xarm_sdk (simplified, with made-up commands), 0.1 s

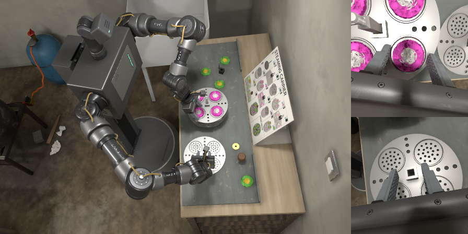R 544 -202 67, -15 69 -71, 98 21 0, 43. L 473 -1 124, 36 1 -93, 2 -100 0, 68. Camera 744 -729 1506, -24 43 -87, 96 26 -14
right.set_servo_cartesian([544.0, -202.2, 66.9, -180.0, -45.0, 101.8])
right.set_gripper_position(331)
left.set_servo_cartesian([472.7, -1.0, 124.5, -179.8, -21.0, 1.1])
left.set_gripper_position(524)

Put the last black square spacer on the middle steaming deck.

right.set_servo_cartesian([544.2, -202.1, 66.8, -179.9, -44.9, 101.9])
left.set_servo_cartesian([471.8, 2.0, 128.8, -180.0, -21.2, 2.4])
